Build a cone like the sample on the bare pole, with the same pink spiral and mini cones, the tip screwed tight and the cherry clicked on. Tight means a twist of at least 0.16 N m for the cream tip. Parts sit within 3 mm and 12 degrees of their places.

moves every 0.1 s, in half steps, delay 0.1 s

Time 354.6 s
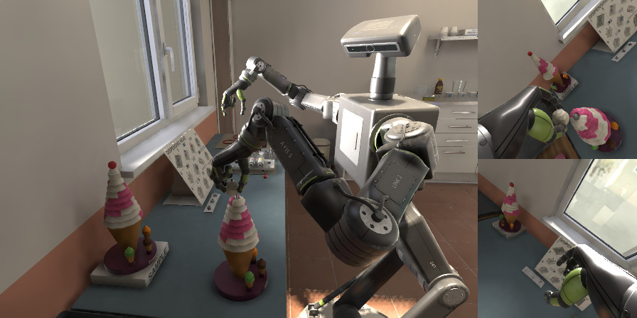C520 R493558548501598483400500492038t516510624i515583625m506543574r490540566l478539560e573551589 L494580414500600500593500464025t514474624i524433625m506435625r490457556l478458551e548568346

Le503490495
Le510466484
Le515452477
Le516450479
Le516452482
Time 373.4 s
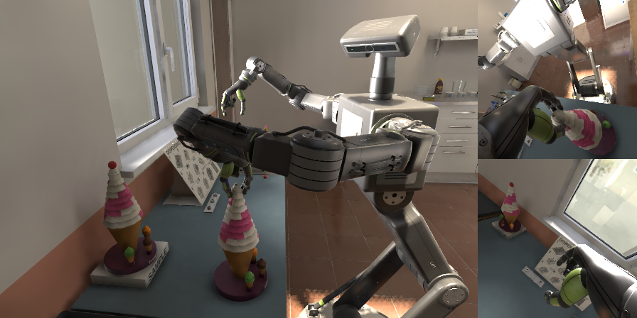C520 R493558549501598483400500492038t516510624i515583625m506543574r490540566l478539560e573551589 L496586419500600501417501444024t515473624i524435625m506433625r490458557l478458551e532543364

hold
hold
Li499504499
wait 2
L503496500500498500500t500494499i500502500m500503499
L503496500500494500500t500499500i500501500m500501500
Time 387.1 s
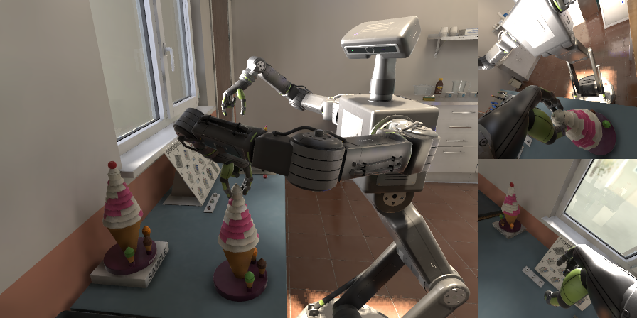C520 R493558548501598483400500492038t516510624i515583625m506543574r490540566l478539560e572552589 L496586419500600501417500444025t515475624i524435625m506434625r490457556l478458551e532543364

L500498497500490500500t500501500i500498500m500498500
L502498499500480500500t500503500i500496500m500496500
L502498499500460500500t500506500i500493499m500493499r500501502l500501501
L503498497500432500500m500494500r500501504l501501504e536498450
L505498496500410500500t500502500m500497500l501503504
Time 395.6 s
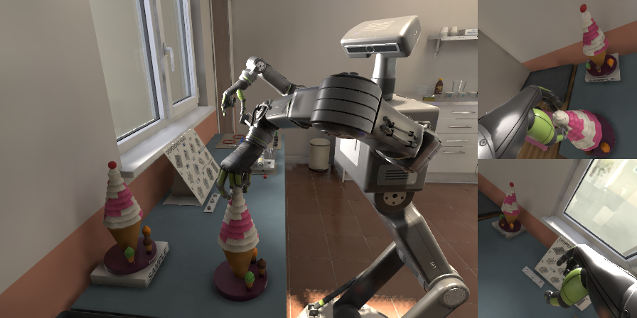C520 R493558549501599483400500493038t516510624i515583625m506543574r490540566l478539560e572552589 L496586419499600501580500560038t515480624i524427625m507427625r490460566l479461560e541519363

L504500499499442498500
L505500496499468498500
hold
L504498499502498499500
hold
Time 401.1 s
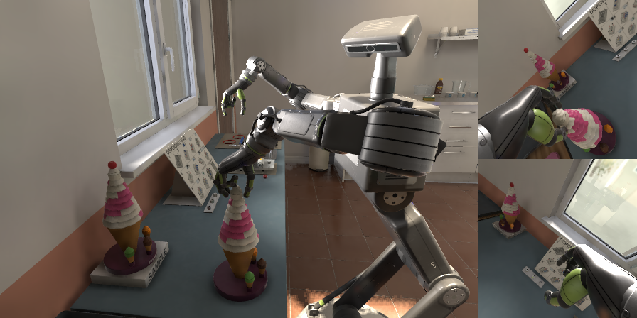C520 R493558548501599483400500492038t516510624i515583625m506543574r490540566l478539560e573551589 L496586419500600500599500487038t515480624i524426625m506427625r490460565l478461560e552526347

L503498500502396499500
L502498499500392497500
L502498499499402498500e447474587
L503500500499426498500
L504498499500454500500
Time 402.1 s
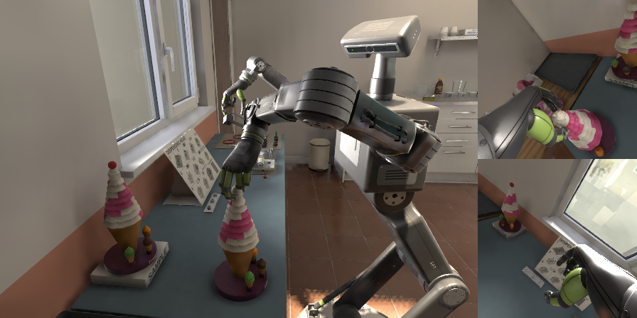C520 R493558548501599483400500492038t516510624i515583625m506543574r490540566l478539560e573552589 L496586419499600500559500581038t515480624i524426625m506427625r490460566l478461560e537518370

L502500499500506500500
L503498497500506500500t500495500i500504500m500505500
L503498497500506500500t500496500i500504500m500505500
L503498497500512500500t500501500i500504500m500505500
L503498497500518500500i500504501m500501500
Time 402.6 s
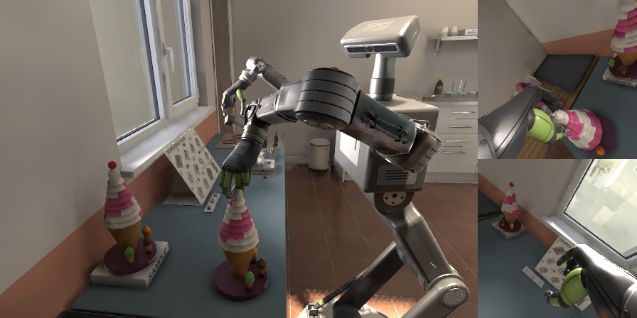C520 R493558549501598483400500493038t516510624i515583625m506543574r490540566l478539560e573552589 L496586419500600500562500578029t515476624i524431625m506432626r490460566l478461560e538518369

L502498499500528500500i500504500
L502498499501536502500i500506500
L502498499501540502500t500494499i499504499m500504499
L503498497500540500500t501485497i499507498m500508497r500499498l501500498e522504467
L503498497500540500500t501478494i498510496m500511496r500500497
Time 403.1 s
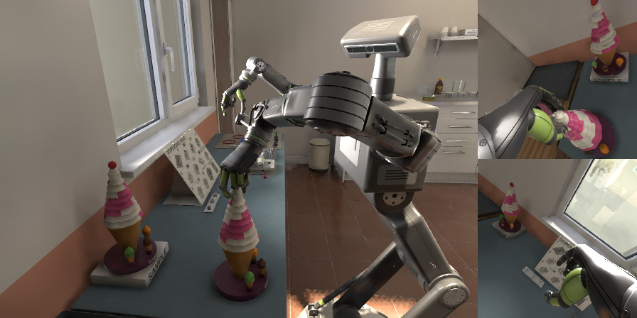C520 R493558549501598483400500492038t516510624i515583625m506543574r490540566l478539560e573552589 L496586419500600500582500558027t515477624i524436626m506434626r490460566l478461560e541520363

L503498497500542500500t501478494l501500497
L503498497500542500500t501476492i498512496m499512495r500500497
L502498496500540500500t501474491i498513495m499513494r500500497l501500497
L502498496500540500500t501473491i498514495m499514494r500500497
L502498496501540502500r500500497l500500498e526514468
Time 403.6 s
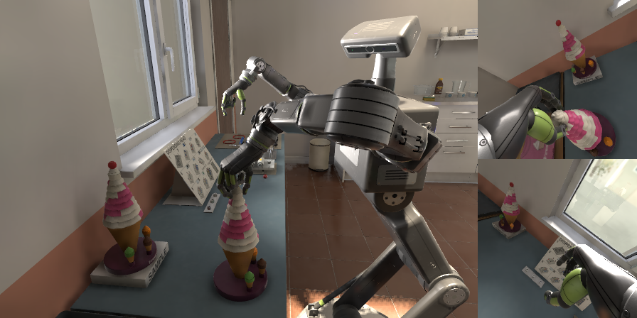C520 R493558549501598483400500493038t516510624i515583625m506543574r490540566l478539560e573552589 L496586420500600500598500518024t516474624i524437625m506435625r491460561l479461555e548524352

L502498496501540502500r499500497l500500498
L502498496500540500500
L502498496500540500500m500513495r500499498l500499498
L502498496500542500500
L502498496500542500500
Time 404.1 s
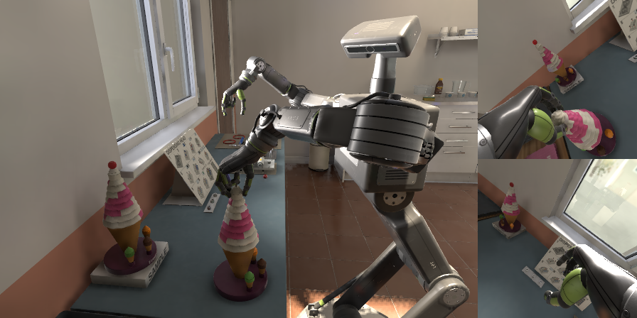C520 R493558549501598483400500493038t516510624i515583625m506543574r490540566l478539560e572552589 L496586420500600500599500483023t516474624i524437625m506435625r490460558l479460553e554528346

L501498494502540499500r499499499l500499499
L501498494502540499500e516510485
L502498496500540500500
L502498496500540500500t500473491r500498499l500499499
L501498494500540500500
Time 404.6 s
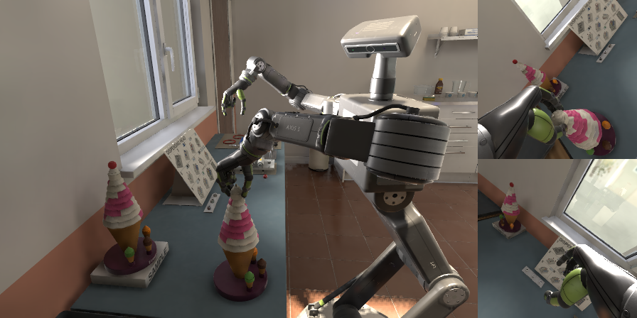C520 R493558549501598483400500493038t516510624i515583625m506543574r490540566l478539560e573552589 L496586420500600500584500447023t516474624i524437625m506435625r490459556l478459551e558531341

L501498494500542500500
L501498494502542499500
L501498494502540499500
L501498494500540500500
L502498496500542500500e488510505
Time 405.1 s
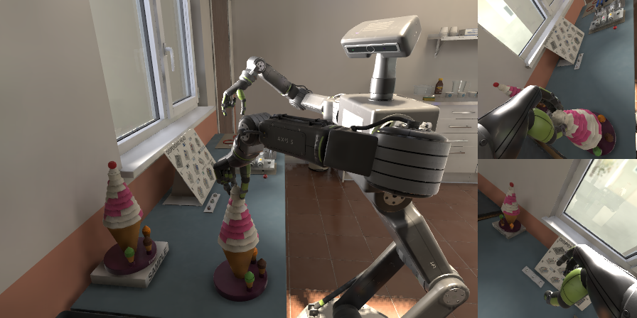C520 R493558549501598483400500493038t516510624i515583625m506543574r490540566l478539560e573552589 L496586420500600500554500416023t516474624i524437625m506435625r490457556l478458551e557537340

L501498494500542500500
L501498494500540500500
L502498496502540499500
L500498497502542499500
L500498497499542498500e472504520
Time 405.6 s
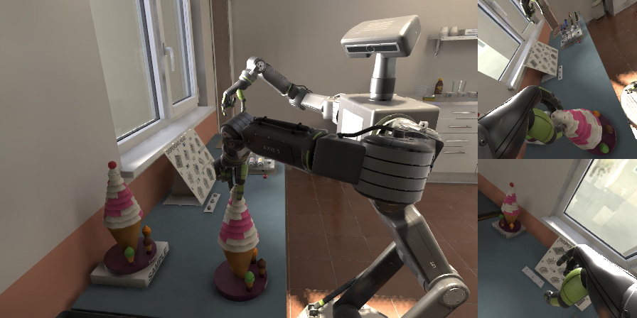C520 R493558549501598483400500493038t516510624i515583625m506543574r490540566l478539560e573552589 L496586420499600500518501402024t516474624i524436625m506435625r490457556l478458551e552540343

L502498496499542498500
L502498496500540500500
L503498497500530500500t497474490
L503498497499520498500
L505498496499516498500
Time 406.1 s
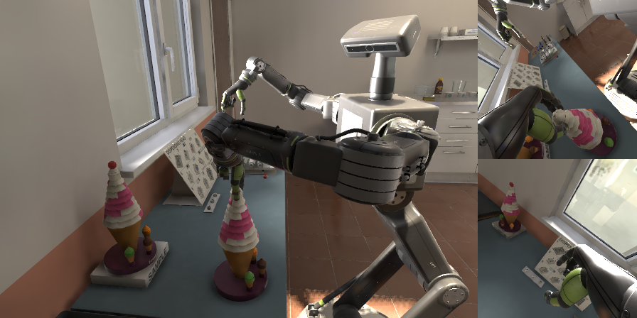C520 R493558549501598483400500493038t516510624i515583625m506543574r490540566l478539560e573551589 L496586419499600500487500401024t519474624i524435625m506436625r490457556l478458551e547541347

L505498496500514500500t495474491
L503498497500494500500
hold
hold
hold
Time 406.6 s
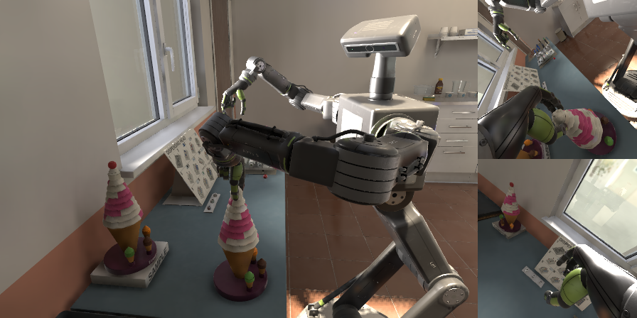C520 R493558549501598483400500492038t516510624i515583625m506543574r490540566l478539560e573551589 L496586419499600500485500401023t517474624i524435625m505436625r490457556l478458551e546541347

Lt495474491
L503498497500504500500
L503498497500508500500
L503498497500510500500
L503498497500512500500
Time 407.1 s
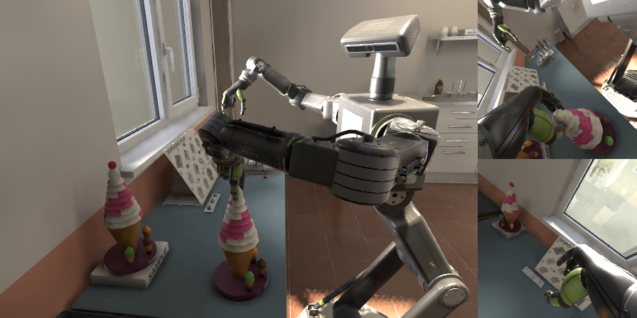C520 R493558549501598483400500493038t516510624i515583625m506543574r490540566l478539560e573551589 L496586419499600500482500402023t517474624i524435625m505436625r490457556l478458551e546542348

L503498497500510500500
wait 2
L503496497t496481494i498512497m500509496
Lt498493499i499504499m500503499
Lt500501500i500499500m500499500
L503496497t500503500i500497500m500497500
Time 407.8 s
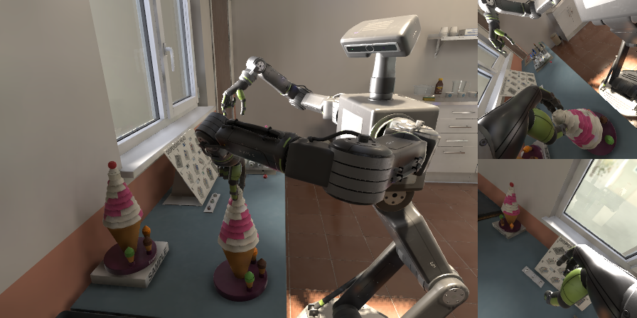C520 R493558549501598483400500492038t516510624i515583625m506543574r490540566l478539560e573551589 L496586419500600500477500403025t517475624i524434626m505436626r490457556l478458551e545542348

Lt500505500i500495500m500495500
Lt499509500i500490500m501489500r500502504l500502504
Lt499506500i500493500m501489499l500501503
Lt499503500m501494500r500502507l501502506
Rt499500500i500501500m500500501 Lt499500500m500499500l501500503
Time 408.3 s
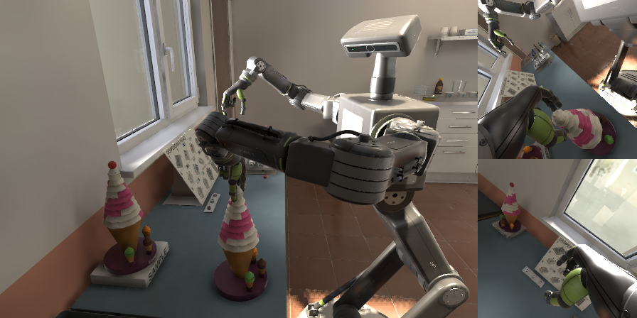C520 R493558548501598483400500493038t516510624i515583625m506543574r490540566l478539560e573551589 L496586419500600500477500403044t516483624i524424626m506423625r490459559l478459554e545542349

Rt499496501i502506501m499501510 Lm500501500r500500504l500500503
Rt499488501i504513501m498512533 Lm500501500r500500502l500500502
Rt500482499i506519499m499534545 Lr500500502
Rt501483498i506513499m500554537 Lr500500502
Ri505509499m502548518 Ll500500501
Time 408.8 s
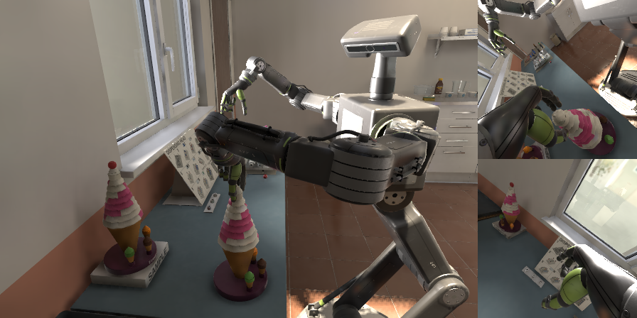C520 R493558548501598483400500492081t515493624i521602625m505576622r490540566l478539560e573551589 L496586419500600500477500403044t515483624i524424626m506424625r490460565l478460558e545542349

Rt500495499i503504499m502530503
Rm501513499
Ll501501501
R503502500t500510501i500489501m500488500 L502494499
R501510504t500511501i500488501 L502486499
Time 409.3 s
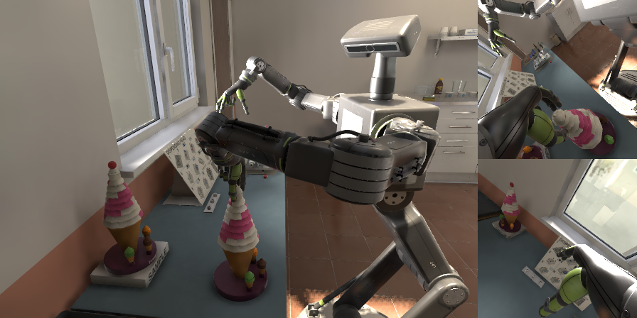C520 R493559549501598483400500493096t515490624i524602625m507603625r490540566l478539560e573551589 L496586419500600500477500403044t515483624i524424626m506424625r490460566l479461560e545542349

R499524511500506500500t500514501i500488500m500488500 L503472497
R495540519500514500500t500512500i500490499m500488500 L503458495500496500500
R496552524503522500500t500512500i500489500m500488500 L503452495499488498500e507476499
R497560528503534500500t500512500i500488500m500488500 L502456493499480498500e512476495
R500566531503544500500t500511500i500488500m500488500 L501458489500470497500e515482490
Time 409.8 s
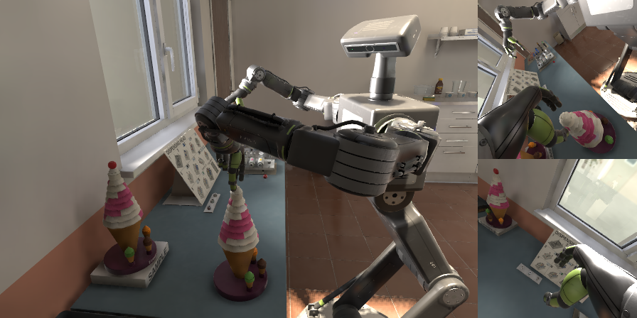C520 R491571554499599484400500510056t515511624i524582626m506581625r490540566l478539560e579554591 L496576418500600500485500401044t515483624i524424626m506424625r490460566l479461560e547537348

R502574534504552499500t500510500i500495500m500495500 L499456483501458494500e523484484
R505582535504558499500t500502500i500495500m500495500 L498454473501450494500e532480479
R509584536503560497500t500502500m500497500 L498456463501448494500e539482476
R514582535503558497500i500499500m500499500 L496460454502446496500e541486474
R518582534503558497500t500507499i500497499m500497499r500500499l501500499 L497470448503444495500
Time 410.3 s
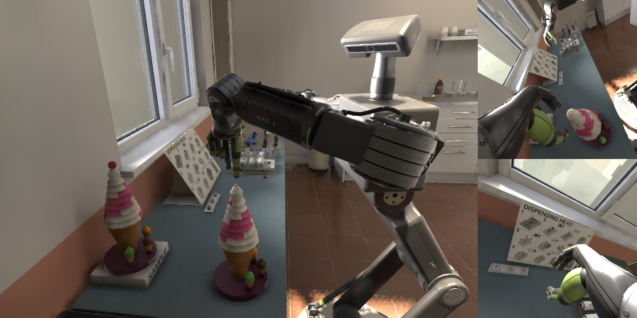C520 R492591564493599489416500555040t515518625i524573625m506573625r490540566l478539560e583556592 L495565412505600501526500403044t515483624i524424626m506424625r490460566l479461560e554533343

R521582535503560497500t500502500i500498500m500499500r500501500l501500500 L496478444503444495500
R524582535502560496500t500506499i499496499m500496499r500500499l500500499 L493488441503444495500
R527582532502558496500t500499500i500501500m500501500r500500501l500500501 L493496438503444495500
R529580533503558495500 L496500439503444495500
R532580533501560494500m500502501 L497498440505444496500
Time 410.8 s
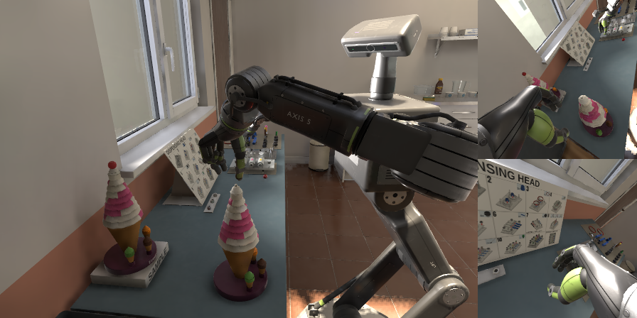C520 R499614574492600496458500591033t515523624i523571625m506571625r490540566l479539560e580561591 L493562396508599508572500430044t515483624i524424626m506424625r490460566l479461560e566534336

R534578535501560494500 L495496440505444496500e540506483
R538576536501560494500 L494496443503446497500
R540574537499558496500 L497490448503450497500
R544570539499558496500e488518492 L498486453504456499500
R549562540499558496500 L498484460504466499500
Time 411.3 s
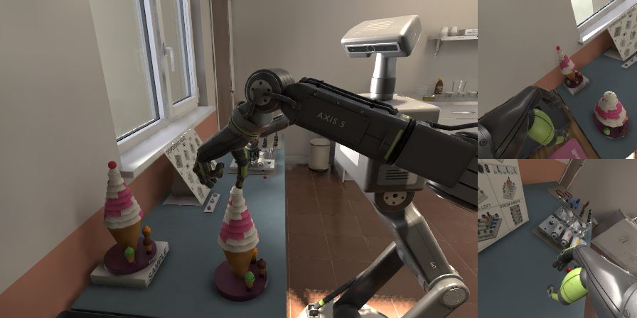C520 R510638585496600500519500598036t515522624i524572625m506573625r490540566l479539560e575570588 L491560380504599516598500478044t515483624i524424626m506424625r490460566l479461560e576537331

R553548539499554496500 L499486467502478499500
R556532537499548496500 L501486476500488500500
R556510537497542497500 L501490486
R556492534497536497500 L502494493500498500500
R552482532499528498500
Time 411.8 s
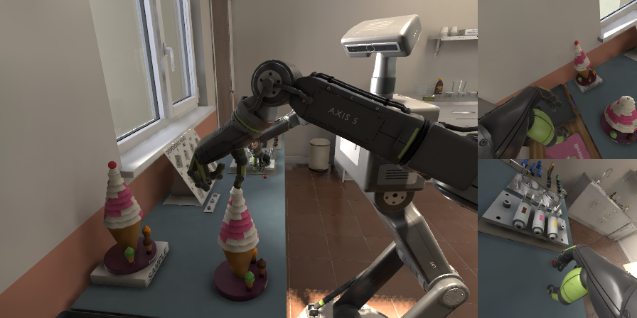C520 R525644596499600500559500581036t515522624i524572625m506573625r490540566l479539560e579570590 L490558374502598518599500490044t515483624i524424626m506424625r490460566l479461560e578537330

R543482524499518498500
R530486517499508498500
R516494510
R507500505
R504502502
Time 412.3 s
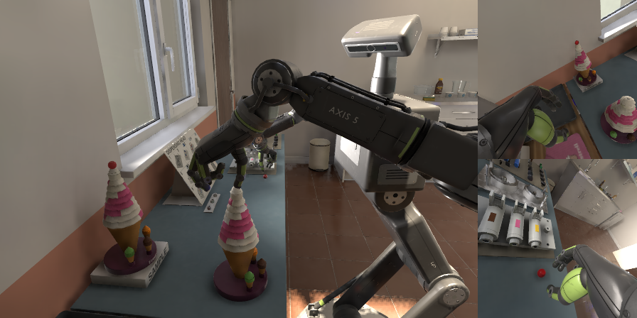C520 R532642600500600500566500575036t515522624i524572625m506573625r490540566l479539560e584566592 L490558374502598517599500490044t515483624i524424626m506424625r490460566l479461560e578537331

hold
hold
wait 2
R501504504
R502510509
R503522516
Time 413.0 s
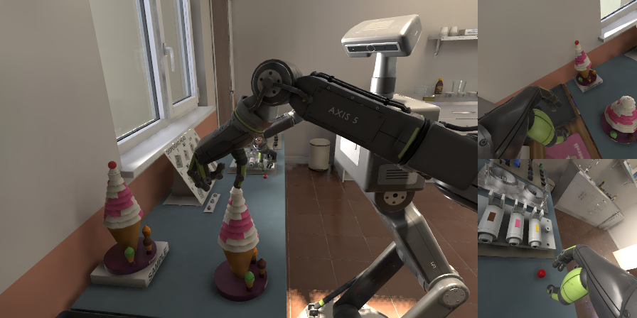C520 R532643601500600500566500576036t515522624i524572625m506573625r490540566l479539560e584567591 L490558374502598517599500490044t515483624i524424626m506424625r490460566l479461560e578537331

R504534520500502500500
R504540517
R503540513
R502534506
R503524500
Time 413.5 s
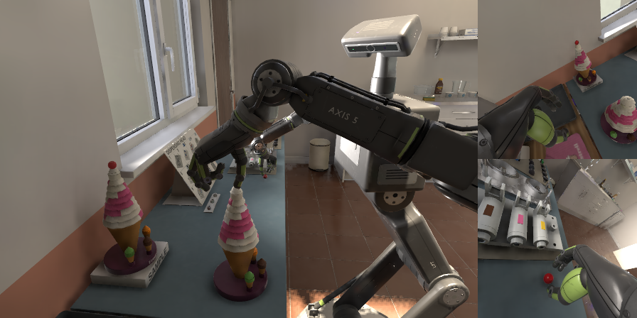C520 R532653605500600500566500575036t515522624i524572625m506573625r490540566l479539560e582571590 L490558374502598517599500490044t515483624i524424626m506424625r490460566l479461560e578537331

R502516499
R502512499
hold
hold
hold
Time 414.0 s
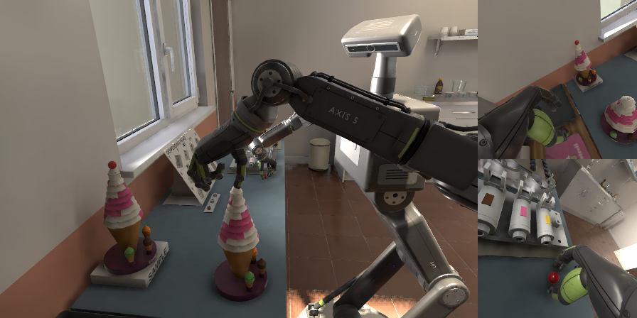C520 R533657605500600500566500575036t515522624i524572625m506572625r490540566l479539560e582572590 L490558374502598517599500490044t515483624i524424626m506424625r490460566l479461560e578537331

Rt500505500i500496500m500495500
R502496499
Rm500495500
Rt500503500i500496500m500495500
Rt500503500m500495500
Rt500503500i500496500m500495500
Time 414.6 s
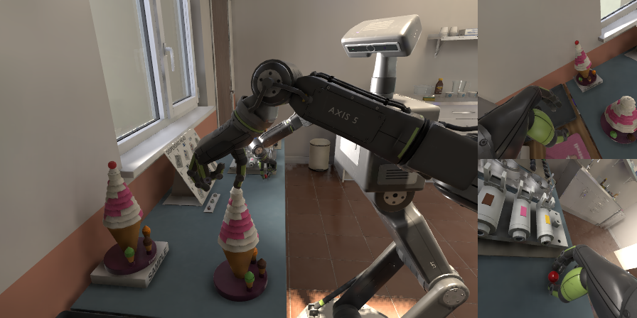C520 R533657605500600500566500575023t515528624i524566625m506564625r490540566l479539560e582572590 L490558374502598517599500490044t515483624i524424626m506424625r490460566l479461560e578537331

Rt500504500i500496500m500495500
Rt500504500i500496500m500495500
Rt500499500i500499500m500495500
Rt500503499m500499499r500500499l500500499
Rt500508498i499498499m500498498r500500497l500500497
R500498500t500510497
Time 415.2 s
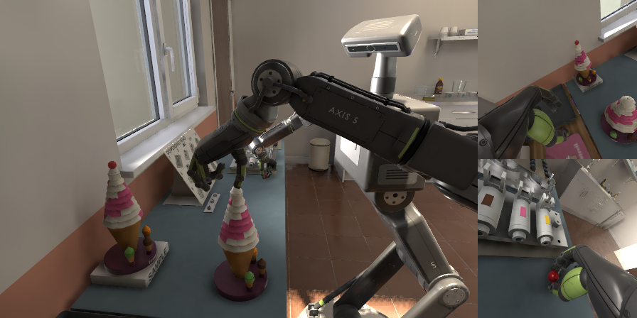C520 R533657605500600500566500575018t515529624i524563625m507560625r490540566l479539560e582572590 L490558374502598517599500490044t515483624i524424626m506424625r490460566l479461560e578537331

Rt500506499r500500497l501500497
Rt501506498i500497499r500500497l501501497
Rm499496498r500500497
Rt501507498i499496499r500500497l500500498
Ri499496499r500501497l500500498
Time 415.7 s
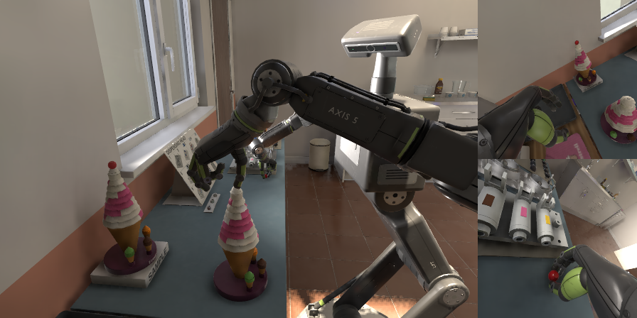C520 R532657605500600500566500575016t515531624i524564625m506560625r490540561l479540555e582572590 L490558374502598517599500490044t515483624i524424626m506424625r490460566l479461560e578537331

R502496499m500497499l500500498
R500490497t501507498r500501498l500501498
R495482497i499495499r500501498l500501498
R480478488t501508498
R463476476500496500500r499501499l500501499
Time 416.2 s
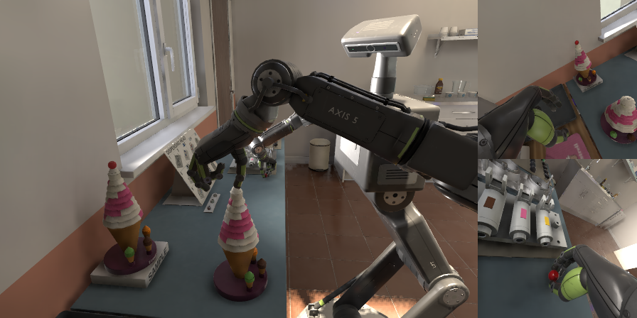C520 R531654605500600500566500575016t515531623i523564625m506559625r490541557l478541552e581572589 L490558374502598517599500490044t515483624i524424626m506424625r490460566l479461560e578537331

R443476462500490500500r499501499e459512485
R428478450500482500500m500496499e449512479
R422480440501468502500r500501499
R421480432501456502500t500509498i500494498
R426480426501450502500
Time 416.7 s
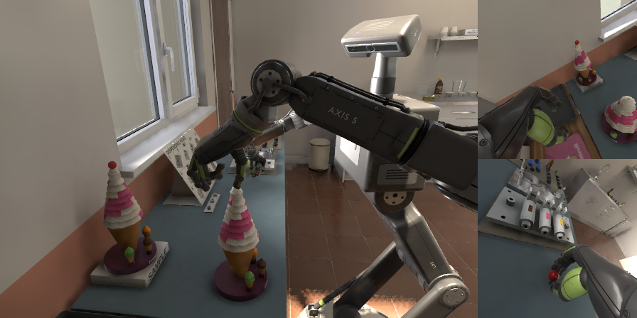C520 R513649592500600500550500586015t515531624i523564625m506559625r490542556l478542551e568575584 L490558374502598517599499490044t515483624i524424626m506424625r490460566l479461560e578537331

R433478421500448500500t501510498
R440474417500446500500i499495499
R447468414501446502500
R456464409501446502500
R467462406501446502500e472492484
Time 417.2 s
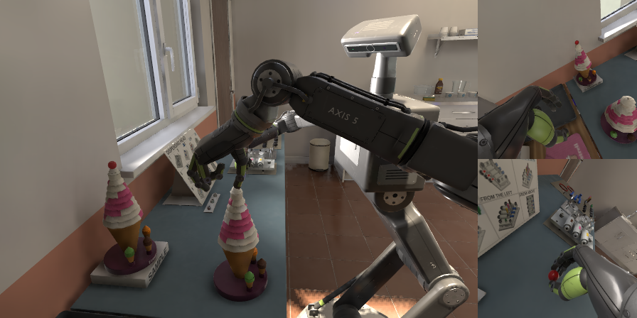C520 R495642569500600500502500600015t515531624i524563625m506559625r490543556l478542551e559577578 L490558374502598517599500490044t515483624i524424626m506424625r490460566l479461560e578537331

R474458405500448500500e473488486
R480456406500448500500e477490488
R487454405500446500500e476488486
R491452404498446501500e476486486
R494452404498446501500e476490483
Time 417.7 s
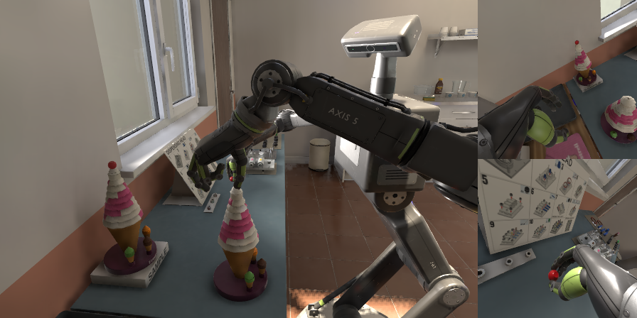C520 R489632545500600501457499591015t515531624i524563625m506559625r490543556l478542551e553574575 L490558374502598518599500490044t515483624i524424626m506424625r490460566l479461560e578537331

R497452404500446500500e474488480
R498450406500448500500e472482482
R500450405500448500500
R504450404498446501500i499493498
R504450404498446501500
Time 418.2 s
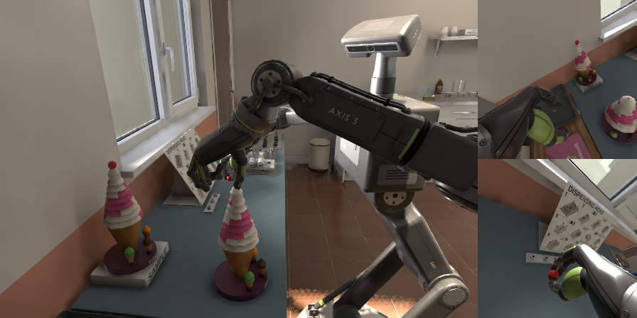C520 R487619518500600501419500558015t515532624i524563625m506559625r490543556l478542551e546570570 L490558374502598518599499490044t515483624i524424626m506424625r490460566l479461560e578537330

R504450407500448500500
R505450405500446500500e466478465
R505450405500446500500e468474467
R505452405497446500500e468476461
R506452407497448500500e470480460
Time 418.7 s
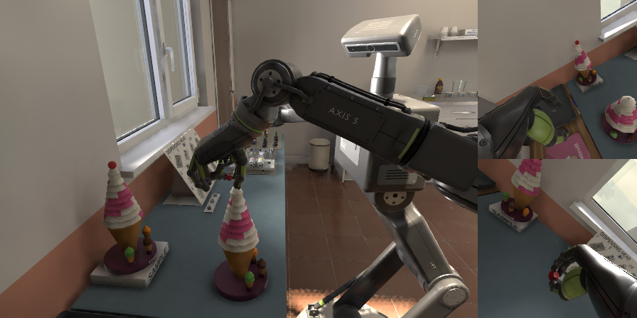C520 R488606491500600501401500510015t515531624i524563625m506559625r490543556l478542551e537565561 L490558374502598518599500490044t515483624i524424626m506424625r490460566l479461560e578537331

R506450407498448501500e468478451
R505450405500446500500e468474449
R505452405500446500500
R506450407498448501500
R506452407498448501500
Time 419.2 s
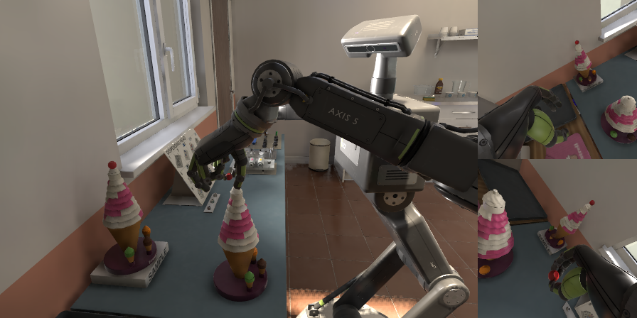C520 R488593464500600501408501460015t515531624i524563625m506559625r490543556l478542551e528558547 L490558373502598518599500490044t515483624i524424626m506424625r490460566l479461560e578537331

R508450406498446501500
R508450406497448500500
R509452410497454500500
R510454414498464501500
R507462427498476501500t503510498i498493498e493472428
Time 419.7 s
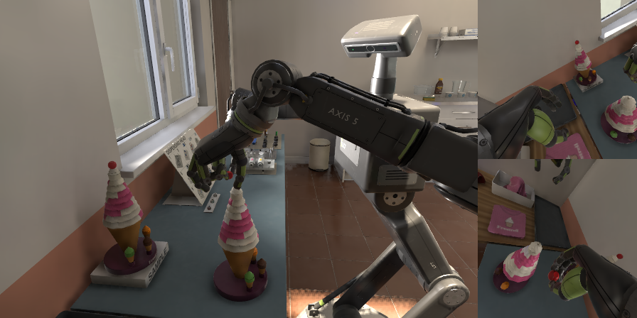C520 R490580438501600501438501422015t515531624i524563625m506559625r490543556l478542551e522553528 L490558373502598518599500490044t515483624i524424626m506424625r490460566l479461560e578537331

R507468442498488501500
R505478465498496501500
R504488483
R503494495
R502496499
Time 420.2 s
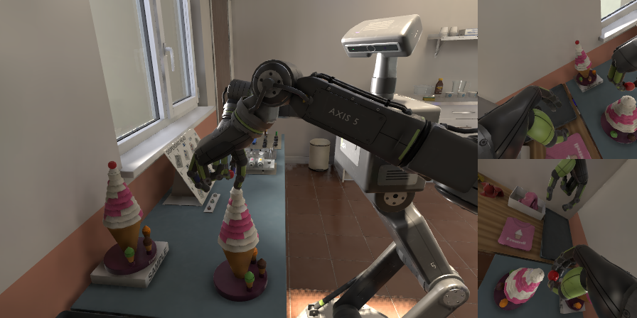C520 R491573423500600500448500415015t516531625i523563625m506559625r490543556l478542551e521547514 L490558373502598518599500490044t515483624i524424626m506424625r490460566l479461560e578537331

R503496500t501510497m500497499
hold
hold
hold
hold
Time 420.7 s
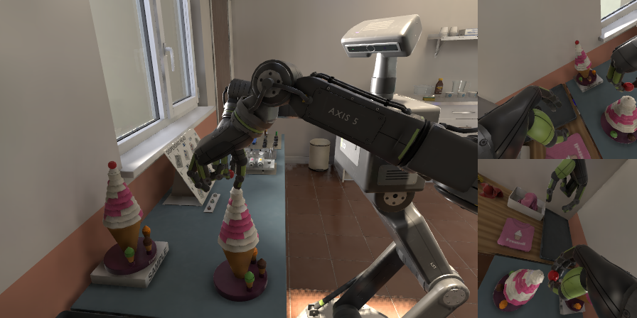C520 R491573423500600500448500415015t516531624i523563625m506559625r490543556l478542551e521547514 L490558373502598518599500490044t515483624i524424626m506424625r490460566l479461560e578537331

hold
R503498503500498500500
R502498506
hold
hold
Rt500510497
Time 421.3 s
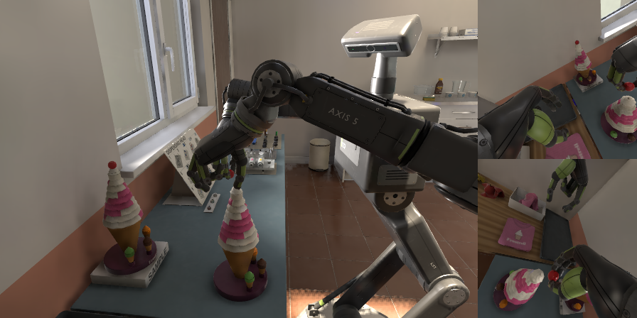C520 R491573423500600500448500414015t516531624i523563625m506559625r490543556l478542551e521547514 L490558374502598518599500490044t515483624i524424626m506424625r490460566l479461560e578537331

hold
hold
R506500501
R512502498
R518506493
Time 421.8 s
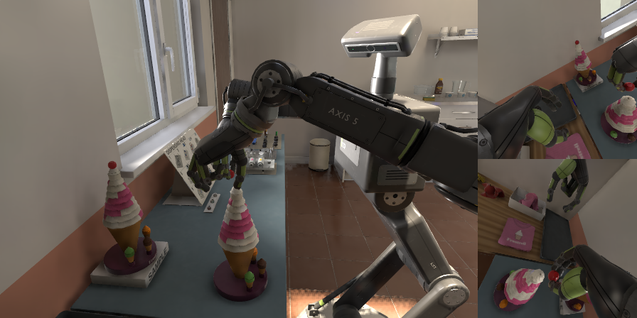C520 R491573423500600500448500414015t515531624i523563625m506559625r490543556l478542551e521548514 L490558374502598518599500490044t515483624i524424626m506424625r490460566l479461560e578537331

R522508492
R518508493
R510506497
R506506501
R503506503
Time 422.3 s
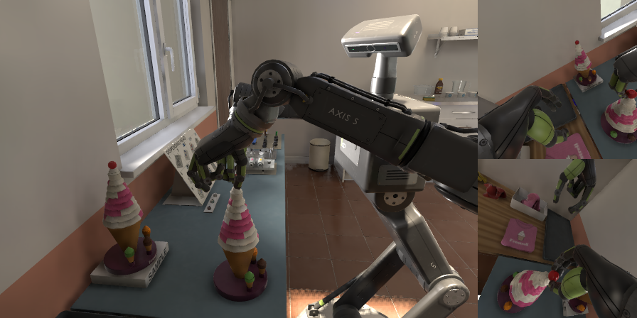C520 R495576421500600500448500414015t515531624i523563625m506559625r490543556l478542551e521549513 L490558373502598518599500490044t515483624i524424626m506424625r490460566l479461560e578537331

R500504503
R500504500
R500504500
R500504503
R501504504
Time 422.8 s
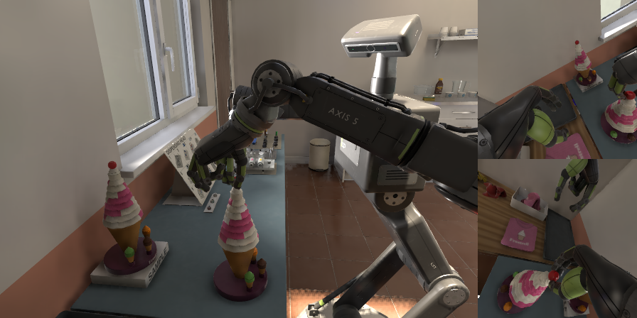C520 R494577420500600500448500414015t515531624i523563625m506559625r490543556l478542551e521550513 L490558374502598518599500490044t515483624i524424626m506424625r490460566l479461560e578537331

R503504503
hold
R503504503
hold
hold
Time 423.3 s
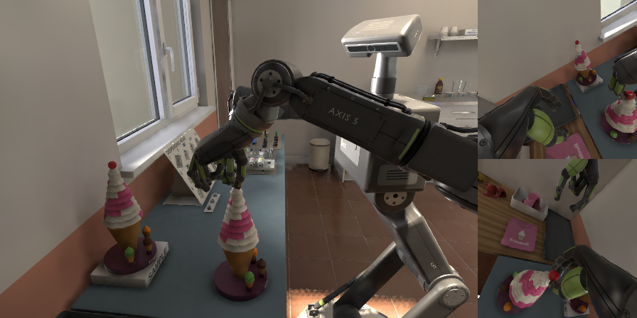C520 R494578420500600500448500414015t515531624i523563625m506559625r490543556l478542551e521550513 L490558374502598518599500490044t515483624i524424626m506424625r490460566l479461560e578537331

R503498503
R503492503
R500486503
R497482505
R492486509
